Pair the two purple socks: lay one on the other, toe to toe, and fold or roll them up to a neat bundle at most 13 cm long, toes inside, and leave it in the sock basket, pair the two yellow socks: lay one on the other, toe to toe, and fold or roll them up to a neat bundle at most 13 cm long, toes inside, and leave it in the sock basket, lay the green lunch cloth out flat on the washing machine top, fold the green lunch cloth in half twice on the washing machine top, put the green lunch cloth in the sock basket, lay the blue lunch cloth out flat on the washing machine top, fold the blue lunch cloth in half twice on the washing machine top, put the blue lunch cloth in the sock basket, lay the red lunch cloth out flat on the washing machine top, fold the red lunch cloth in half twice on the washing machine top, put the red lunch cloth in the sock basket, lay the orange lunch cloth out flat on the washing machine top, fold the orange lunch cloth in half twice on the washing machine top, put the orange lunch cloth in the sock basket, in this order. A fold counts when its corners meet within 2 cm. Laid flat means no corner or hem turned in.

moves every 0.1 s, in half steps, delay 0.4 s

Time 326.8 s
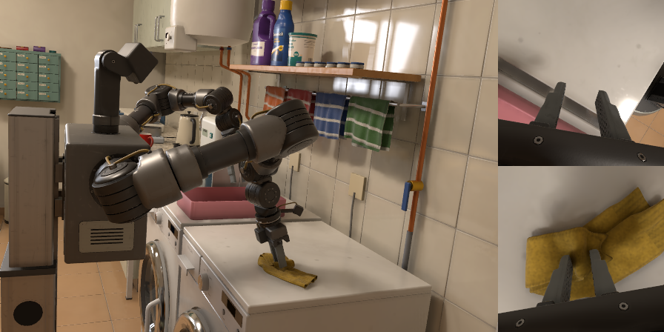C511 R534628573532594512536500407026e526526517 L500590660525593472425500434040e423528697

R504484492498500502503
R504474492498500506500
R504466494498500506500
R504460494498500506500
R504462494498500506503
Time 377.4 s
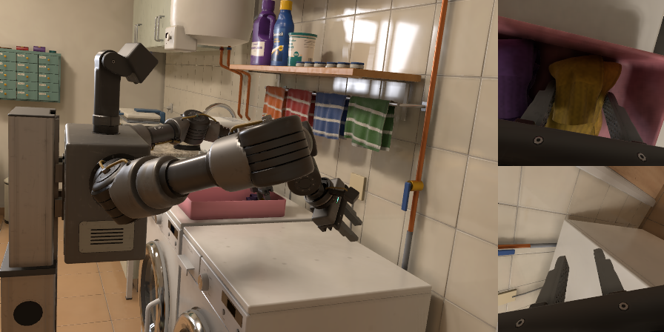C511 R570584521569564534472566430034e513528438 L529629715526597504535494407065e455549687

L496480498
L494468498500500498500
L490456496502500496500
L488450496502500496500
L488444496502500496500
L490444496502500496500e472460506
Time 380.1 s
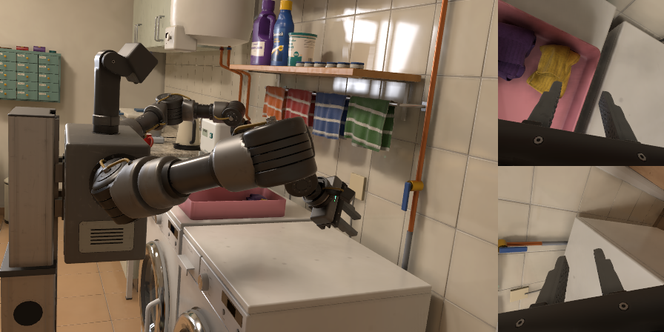C511 R571581528573556539476574437034e516529441 L525598701549587509552479417050e429536698

R504486540516502488500 L510470454490482472497
R504484544518500488500 L512474460492484474500
R502484544518500486500e516510522 L514476464492488474500
R504484544518500486500 L516476466492492476500
R502484546518500486500 L516476468490492476500e496504502
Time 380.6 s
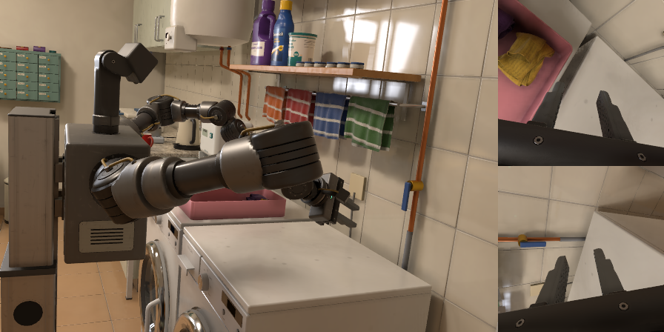C511 R572578537578545544483583446034e519531446 L527590689567574513559459431041e422539701

R504482548518500486500 L518476468490494474500e498506502
R504482548518502486500 L520476468490494472497
R504480548520502484500 L522474466488494470500
R502480550520500484500 L524474466486494468500
R502482548520500484500 L524474466486496468500
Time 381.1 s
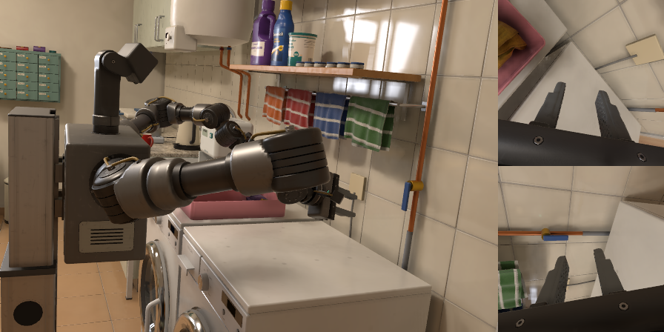C511 R573574548582528549493591460034e524534452 L530584680580559515555441441041e421540701

R500480548520500486500 L524472466486496466500
R500482544518500486500 L524474468488496468500
R500480542518500486497e522558546 L522476470488496470500
R504480540518500486497e522558562 L522474470488496468500
R506480540518500486500e523558578 L524474468486496466497
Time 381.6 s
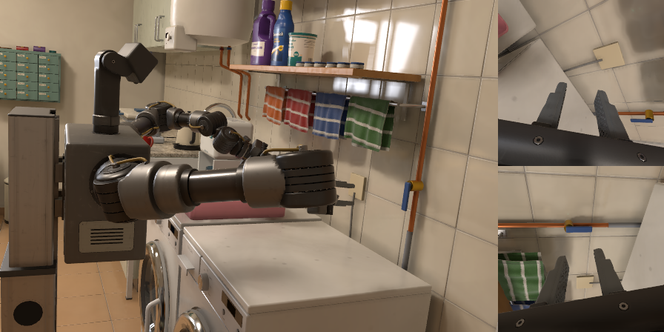C511 R574570561585509552505597475034e530546459 L536577671592537514539422451038e423546702

R506478542518502484500e523548592 L524474468486496466500
R506480542518502484500 L524472470486496466500
R504486532514502486500 L516480480490496474500
hold
L500494496500498494500
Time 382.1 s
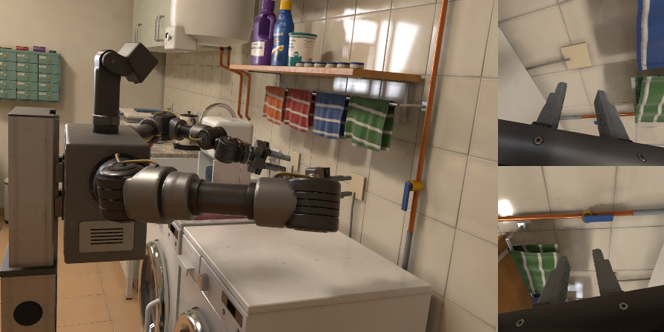C511 R574566571585492552515598490031e536560474 L542571663598512515517409462035e428556702

hold
R500498500 L500500498
hold
hold
hold
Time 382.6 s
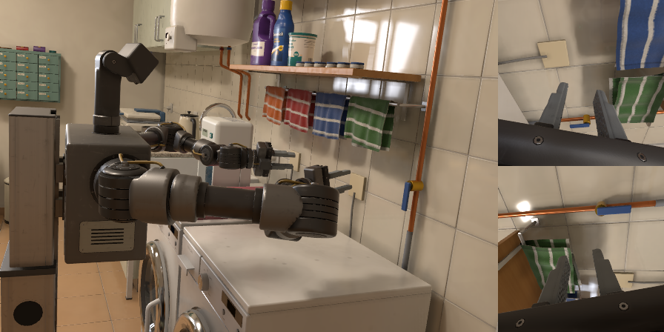C511 R575563576585482550522598497031e537563483 L545568660599499517505405468035e432562701

hold
hold
R500494516508500496500e500526524 L510488488494500488500
R500488530514500492500e502550544 L518480476488498474500
R502488538514500488500e500560552 L522478474486496470500
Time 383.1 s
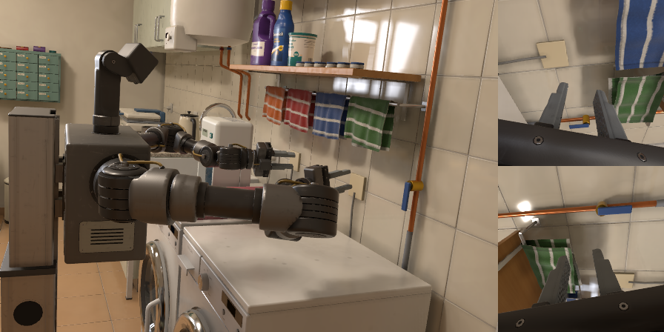C511 R575563577585482550522598497031e537563483 L545568660599499517504405468035e432562701

R504486536514502488500e494558548 L522478478488496470500
R500486532514502488500e492556546 L520476476488496470500
R498486530514500490500e490554538 L516478478490496470497
R500490528512500490500e490544536 L514482480490496472500
R502490524512500492500e492530534 L514484482490496474500
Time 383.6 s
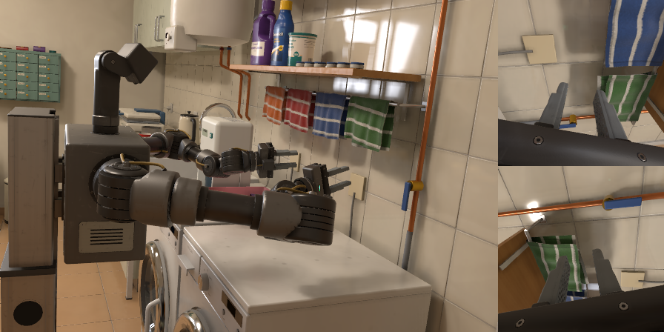C511 R575561582584473548528596505031e537573492 L548564656597485519490404475035e442571696

R500490522510500492500e492526530 L514486484492496478500
R498492518508500494500e492524524 L510486486492496482500
R498492514506500494500e492524522 L508486488494498484500e524532470
R500496512506500496500e492522518 L506490490496498488500e516534476
R500496510e492520512 L504496494496498492500e510530482
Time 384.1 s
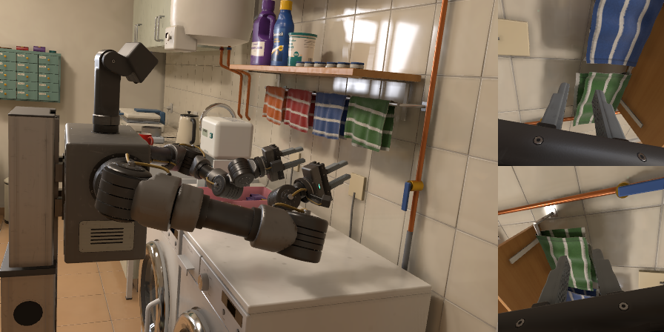C511 R575558589582462544535593514031e535582499 L552560651592467523470406483032e453581687

R500498506502500498500e494518508 L502496496498500494500
hold
L500498498500500498500
hold
hold
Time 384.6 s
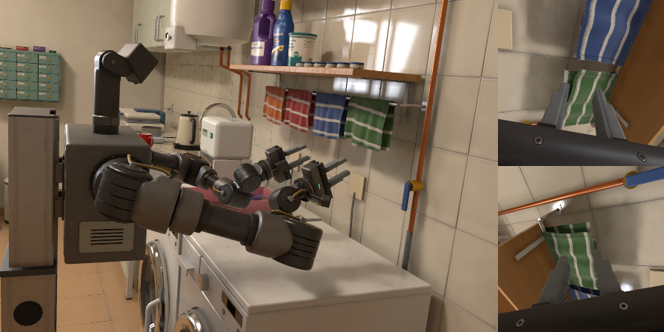C511 R575557593580457542538590519031e533588504 L554557648587458527460409487032e459588680

hold
R502498504 L504498500e498512496
R506498506502500498500e494514506 L508498500500500498500e500516494
R512498510504502496500e492522512 L516500500502500496500e504512490
R518502512504502494503e490524514 L522498502502500494503
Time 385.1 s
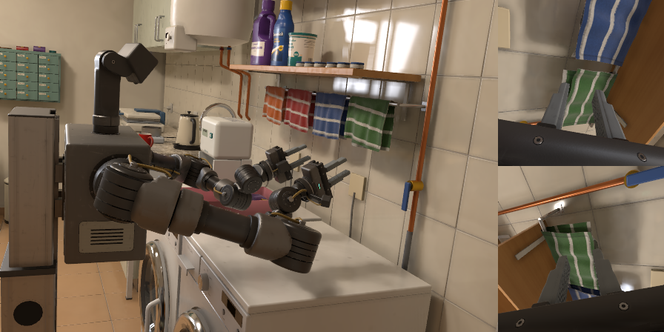C511 R575557593580456541539590520031e533589504 L554557648586456527458410487032e459589680

R522498518504502492500e492512520 L530496502502500492500
R524500522504500490504e494504524 L534494502504498490500
R528498526504500490500 L540494500504498488500
R532498526506502490500 L542492502504500488500
R534498526506502488500 L544494502504500488500
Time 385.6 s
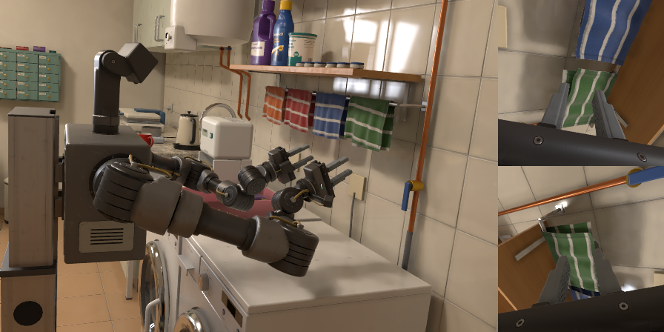C511 R578557595579453540542588521031e531593508 L558557648584453527455412486032e461591677

R534498528506502488503 L544492504504500488503
R536498528504502490500 L546492504504498488500
R534500526504502492500 L544492504504498490500
R534498522504502492500 L542492502502500492500
R532498522504500492500 L540492504502500494503
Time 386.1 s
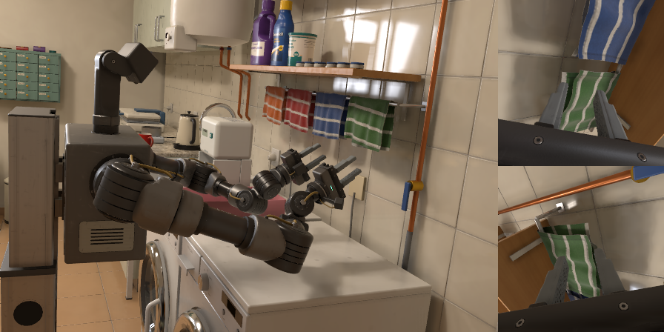C511 R586556602574443536551582525038e528593517 L568555649579444525446417483038e468592669

R528498520502500494500 L534490506502500494500
R526498516502500498503 L530490508
R524492510 L526484508
R522482508 L522478508
R518474506 L518474508e512476494
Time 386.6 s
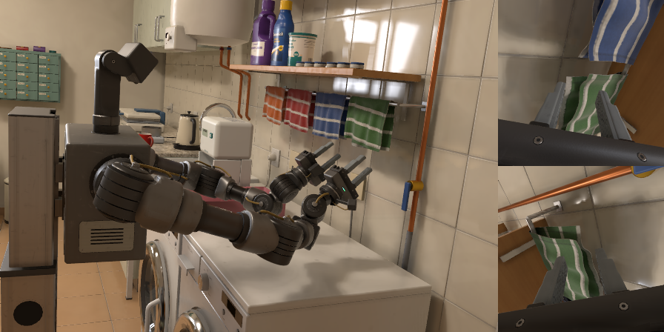C511 R595556608570436533557577527038e523593530 L580553650574437524440422480041e475592659

R514470506 L514472506
R510472504 L508472502
R504474502 L504476500
R500476500 L502476500
R500478500 L500476500
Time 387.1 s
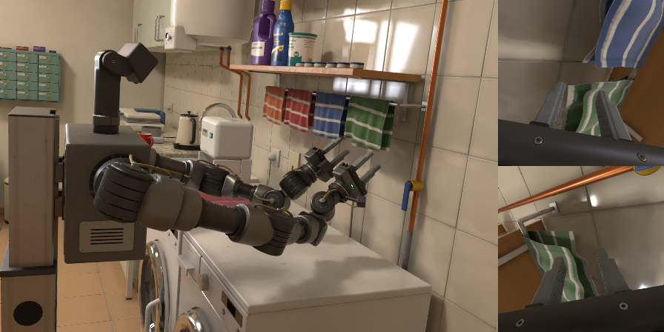C511 R601552611569436533558577528041e521590536 L586548652573436524439423480041e478588656

R502478500 L500480500
R502482500 L500484500
R500486500 L500488502
R500492500 L500490500
hold
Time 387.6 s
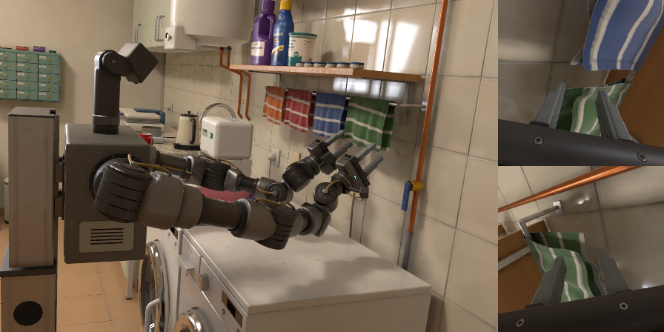C511 R602546611570436533558577528041e523586536 L586542652573436524439423480041e478584657

R500498500
hold
hold
R498500500500500498489 L500500500500500500490
hold
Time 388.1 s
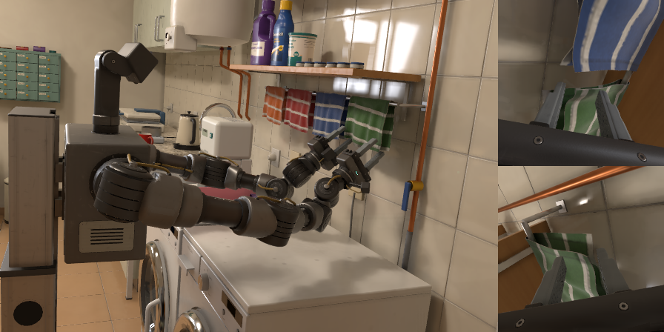C511 R602543611570436533558577528041e523585535 L587540652573436524439423480041e478583658

hold
hold
hold
hold
R500500500500500500490 L500498500500500500490
hold
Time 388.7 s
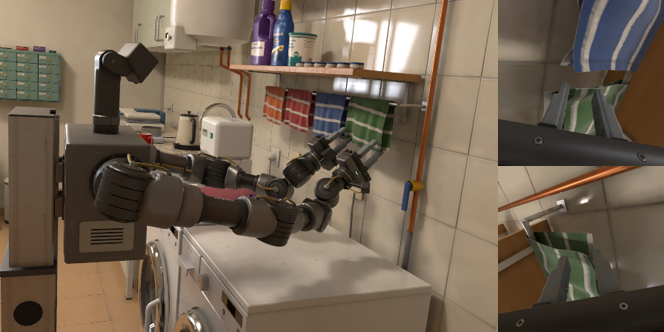C511 R602543611569435533558576527030e523585536 L587540652573436524439423480031e478583658

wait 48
R500500498500500500490 L498500500500500500490
hold
hold
hold
hold
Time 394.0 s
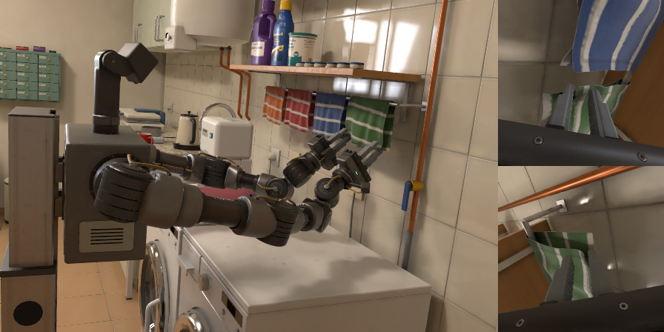C511 R602543611569435533558576527020e523585536 L587539652573436524439423480021e478583658

hold
R500498500500500500495 L500500498500500498490
R500498500500500500495
L500500498500500500500
L500498500
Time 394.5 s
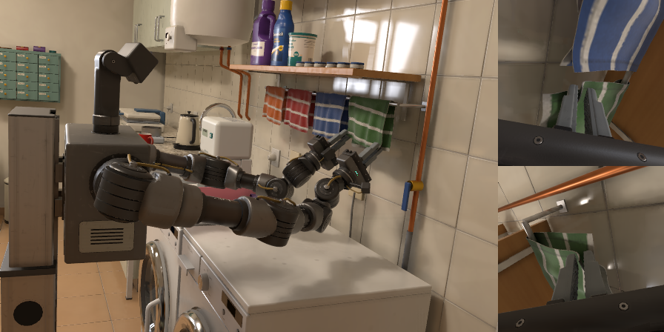C511 R602543611569435533558576527009e523585535 L587540652573436524439423480011e478583658

hold
R498500500
L500500500
hold
hold
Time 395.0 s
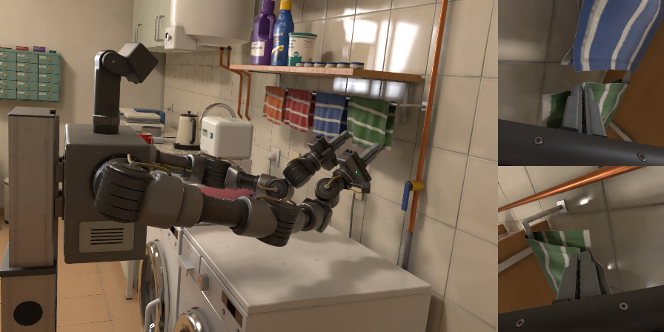C511 R602543611569436533558576527002e523585536 L587540652573436524439423480002e478584657

hold
hold
hold
hold
hold
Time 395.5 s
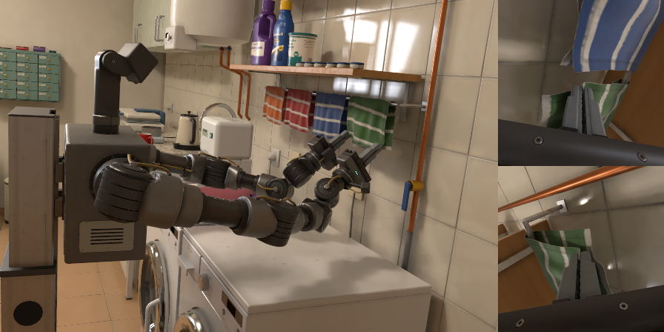C511 R602543611569435533558576527002e523585535 L587540652573436524439423480002e478584657

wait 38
R496498498500500502500 L494500498500500502500
R490498496498502504500 L488500496498500504500
R482496492496502508500e522492462 L480498492498500508500
R474494490494500510500e528490452 L474498490496498510500
R468492486494500512500e526492450 L470498488496498512500
R466494486494502512500e520492458 L468498486496498512500
R468492488494502512500 L468498488496498512500
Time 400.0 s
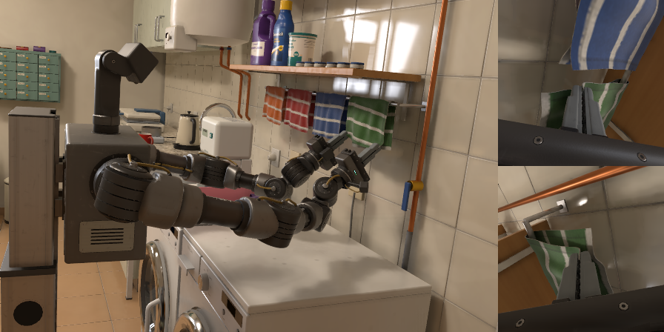C511 R600543611571438533556579526002e525585532 L585540651575438525442421481002e477583660

R472494490496500510500 L472500488496500512500
R478494490496500508500 L478500492496500510500
R486498494498500506500 L486500494
R494498496 L494500496
L498500498500500502500
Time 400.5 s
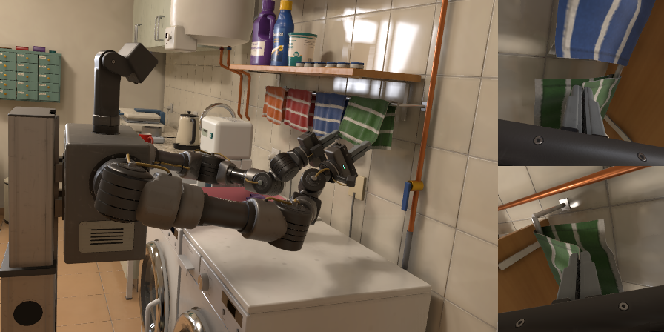C511 R592542608577448535548585521002e530583521 L577540648580448528451415483002e472582668

hold
hold
hold
hold
hold
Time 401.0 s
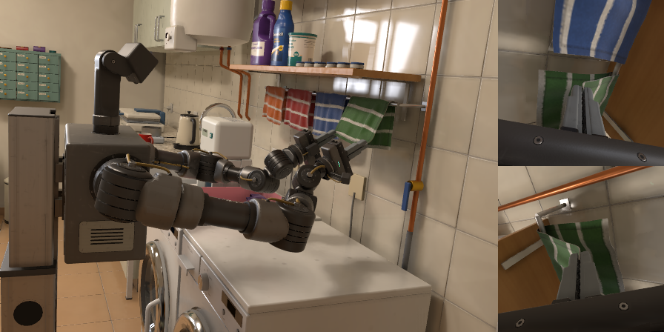C511 R590541607579450536546587521002e531583519 L575540648582450528453413483002e471582669

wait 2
R498500500e502492500
Re508466496
Re512442494
R500498500e512430498
Re510428502
Re504428502 Le502494500
Re498432504
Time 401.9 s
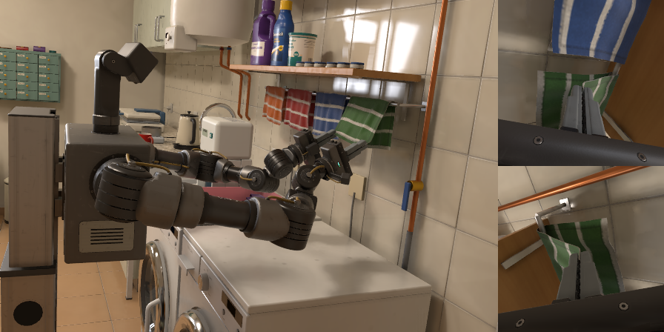C511 R590541607579450536546586521002e532577519 L575539648582450528453413483002e471582669

Re494430508
Re496430508
Re490432510
Re486436512
Re486438512
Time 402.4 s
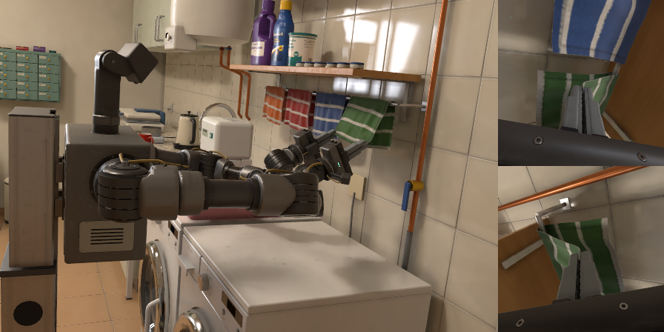C511 R590541607579449536546586521002e533563519 L575539648582450528453413483002e471581669

Re486440510
R500500500e484446510
Re482448510
Re482452510
Re482456508
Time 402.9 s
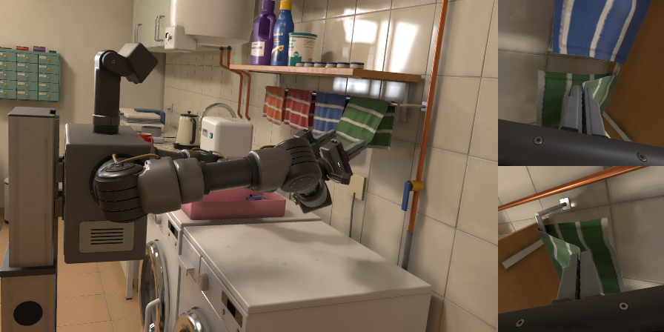C511 R590541607578449536546586521002e529543523 L575539648582450528453413483002e471581669

Re482460508
Re482464508
Re484468508
Re488476504
R498500498498500504500 L498502500500500502500
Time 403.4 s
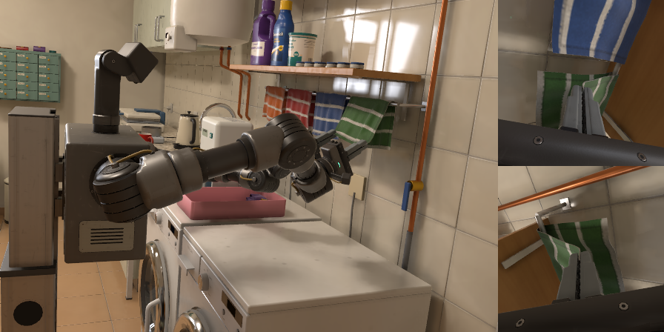C511 R590541607578449536546586521002e525534526 L575539648582450528453413483002e471581669

R496502498496500506500 L496504498498502506500
R494504496494498510500e504486476 L494506496496502510500
R490506496494496514500 L490506496496504516500
R486506494492496518500 L486508496494506520500
R484510492488496522500 L482510494494508522500
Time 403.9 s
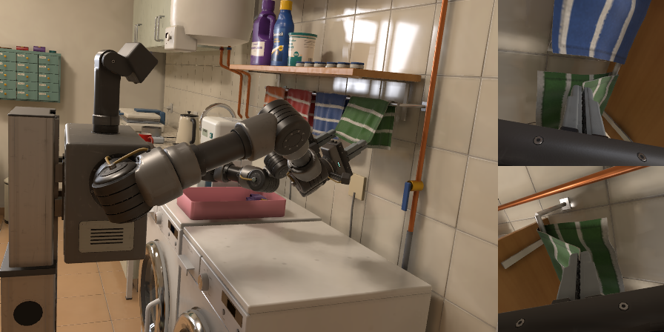C511 R590541607579451536545587520002e522527526 L575540648582451528454413484002e471581670

R482512492486494524500 L482514490494508526500
R482512492486492526500 L480514490492508528500
R478512492486492526500 L478514488492508530500
R478510492486492528500e527540436 L476516490492508532500
R476510492484492528500e526550448 L476516490492508532500
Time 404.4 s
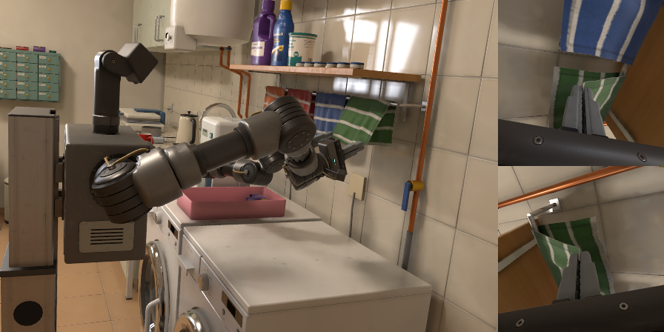C511 R587543606584464541533593515002e525525518 L572542647589464527465407489002e467579675

R478510490486492526500e524556462 L478514490492508530500
R480510490486494524500e516552476 L480514490494508528500
R482510490486494522500 L482514490494506528500e538546450
R482508492486496522500 L480516492494506528500e551534434
R480508492486496522500 L480514492494506528500e559502430
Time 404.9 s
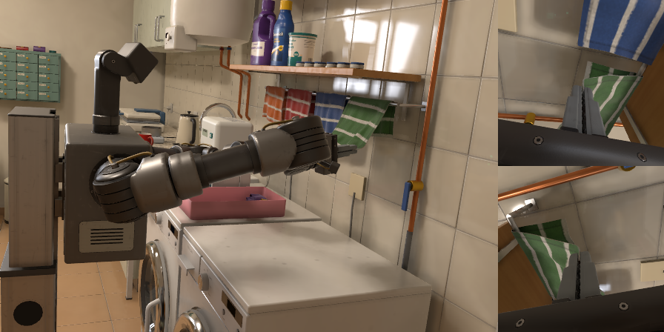C511 R582546604586490550509599505002e532533501 L567545644597489522489401497002e461579681

R480506492486496522500 L482510490496506526500e542442466
R482506490486496522500 L484506488498504526500e512376518
R482504492488498520500e490468512 L482504492498502528500e486338548
R480502492486498520500 L480506498496502528500e470344544
R480502492486498520500 L480504498494504528500e468368528
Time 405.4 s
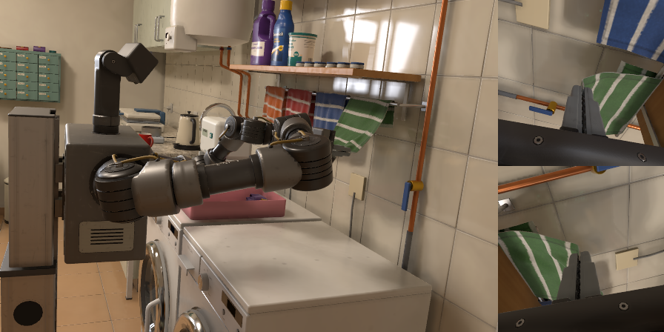C511 R576549601583515554488599491002e534541500 L561549642598514516514401503002e470584669

R482502492486496522500e484454506 L482504494494504528500e474392512
R484502492486496520500e480442502 L484500492496504526500e478408502
R484496490484496520500e476438500 L482498490498504526500e480416496
R480498492484496520500e476446504 L480498490498504524500e482426492
R480496492486498518500e478454506 L480498492496504524500e484434488
